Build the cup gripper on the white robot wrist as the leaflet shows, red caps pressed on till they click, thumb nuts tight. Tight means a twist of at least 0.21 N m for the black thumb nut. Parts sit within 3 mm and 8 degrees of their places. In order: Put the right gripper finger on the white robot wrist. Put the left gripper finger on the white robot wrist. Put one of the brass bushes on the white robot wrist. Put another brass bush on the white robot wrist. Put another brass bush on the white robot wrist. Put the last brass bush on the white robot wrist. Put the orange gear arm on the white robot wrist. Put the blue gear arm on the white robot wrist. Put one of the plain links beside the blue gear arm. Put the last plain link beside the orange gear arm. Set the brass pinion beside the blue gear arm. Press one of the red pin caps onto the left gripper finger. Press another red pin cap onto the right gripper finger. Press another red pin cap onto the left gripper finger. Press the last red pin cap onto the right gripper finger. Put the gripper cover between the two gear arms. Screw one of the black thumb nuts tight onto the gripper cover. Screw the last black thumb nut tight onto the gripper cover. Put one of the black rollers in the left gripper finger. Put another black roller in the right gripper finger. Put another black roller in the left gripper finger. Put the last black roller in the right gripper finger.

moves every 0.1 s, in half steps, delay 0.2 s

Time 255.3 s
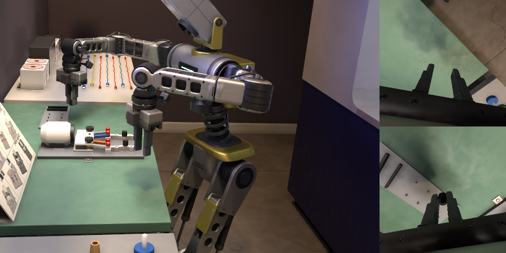C519 R398643707499600500590501456016e430595771 L475632571500600500562500421035e545581555

R603502427
R602500429
R602500429
R600500429
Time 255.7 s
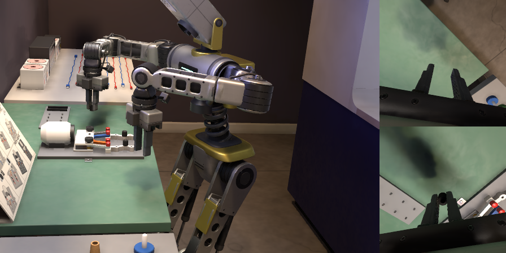C519 R421643691499600500590501456016e424596763 L475632571500600500562500421035e545581555

R600500429
R598502430
R593506434
R579514447
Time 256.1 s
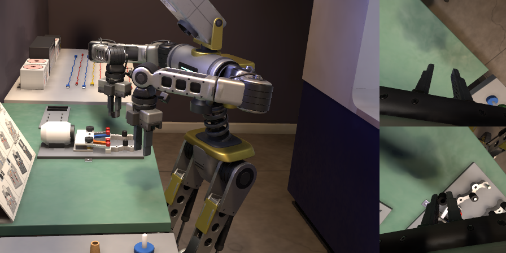C519 R443643676500600501590501456016e414598741 L475632571500600500562500421035e545581555

R555524463
R530524479498500500500e503506462
R512512490e501498486
Re500502498
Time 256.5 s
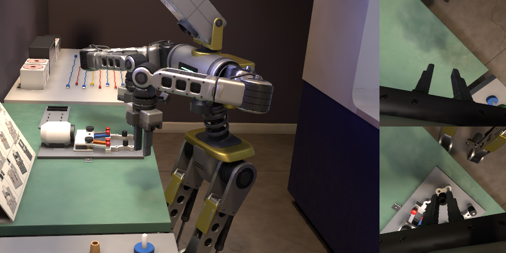C519 R461646664500600501590500456016e413601717 L475632571500600500562500421035e545581555

hold
hold
R498504502
R498508500
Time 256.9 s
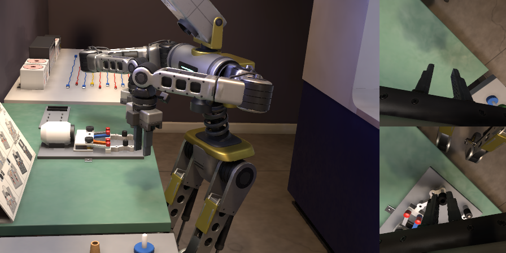C519 R462647663500600500590500457016e413601715 L475632571500600500562500421035e545581555

R500510500
R500512500
R500518500
R500522500
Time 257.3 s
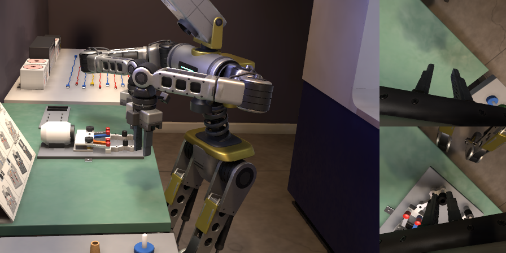C519 R462649663500600500590500456016e413602715 L475632571500600500562500421035e545581555

R500520500
R500516500
R500510500
hold
